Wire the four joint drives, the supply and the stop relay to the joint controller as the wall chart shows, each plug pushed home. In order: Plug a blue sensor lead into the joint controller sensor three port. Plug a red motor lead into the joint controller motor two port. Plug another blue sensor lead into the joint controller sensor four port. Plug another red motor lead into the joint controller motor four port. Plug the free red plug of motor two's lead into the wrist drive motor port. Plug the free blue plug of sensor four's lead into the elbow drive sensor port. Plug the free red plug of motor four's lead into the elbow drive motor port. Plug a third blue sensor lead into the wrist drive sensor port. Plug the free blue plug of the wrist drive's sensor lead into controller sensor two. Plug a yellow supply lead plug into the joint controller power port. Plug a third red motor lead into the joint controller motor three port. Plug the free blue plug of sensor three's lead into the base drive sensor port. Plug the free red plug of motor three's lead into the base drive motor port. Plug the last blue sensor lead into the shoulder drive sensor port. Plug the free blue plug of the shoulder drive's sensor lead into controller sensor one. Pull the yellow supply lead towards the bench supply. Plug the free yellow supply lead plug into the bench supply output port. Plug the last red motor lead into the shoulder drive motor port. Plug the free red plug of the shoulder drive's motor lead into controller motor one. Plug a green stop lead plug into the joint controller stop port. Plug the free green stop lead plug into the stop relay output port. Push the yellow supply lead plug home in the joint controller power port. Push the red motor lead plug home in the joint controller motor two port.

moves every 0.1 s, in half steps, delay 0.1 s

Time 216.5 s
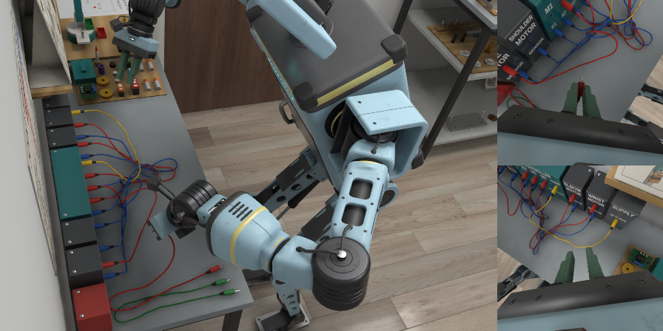C546 R442735540477586455411500546022e487685636 L477750437460586531561499580011e560690375

L448498502498426499500e455554520
L442502502498416499500e436570534
L437506498499414502500e424556545
L432520494499412502500e414540556
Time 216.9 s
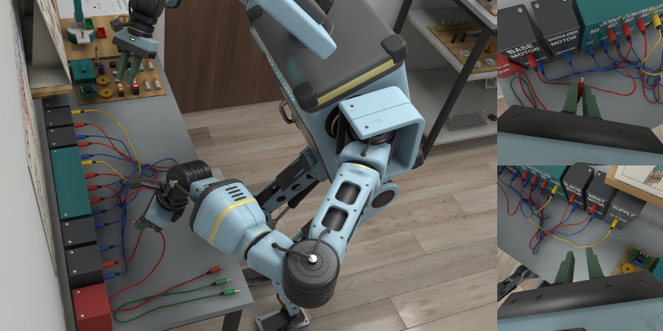C546 R442735540477586455411500546022e487685636 L464751437451587503505499600011e546702381

L438532490497426501500e423528555
L455534490497452501500
L476528491497474501500
L491514495
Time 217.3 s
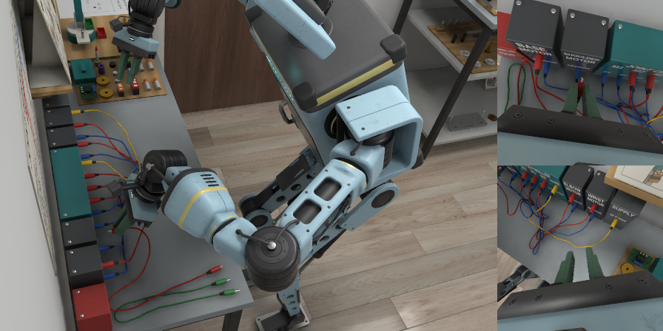C546 R442735540477586455411500546022e487685636 L454757435453587483465499594011e534707390

L499504497
hold
hold
hold
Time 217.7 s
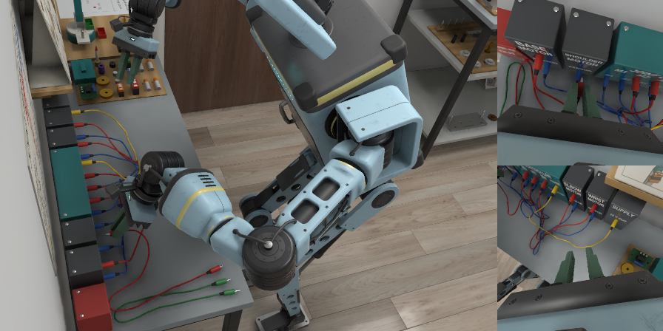C546 R442735540477586455411500546022e487685636 L454758435453587483465500594011e534708391

hold
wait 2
L494498494499498502500
L488496487499498504500
L484498486
